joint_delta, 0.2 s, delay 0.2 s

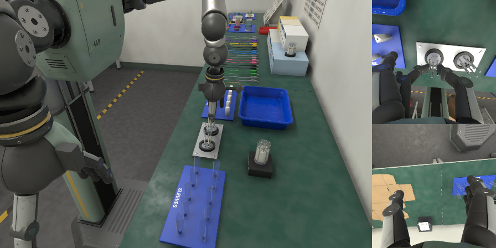R joints 20 118 -17 121 -81 25 24, 333 -511 270, 0 0 -100, 0 100 0, 126, tips 0 -75 145, 23 74 147, 0 74 147, -23 74 147. L joints 101 15 -113 105 -70 6 -92, 469 54 87, 0 4 -100, 1 -100 -4, 9, tips 0 13 144, 23 -79 145, 0 -14 146, -23 -77 145. Torso joints 730. Base. Camera 560 -671 568, -21 79 -58, 97 24 -3

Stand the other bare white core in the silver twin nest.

L495498497497503495499491t500493497i500500500m500510497r500500500 B500500500
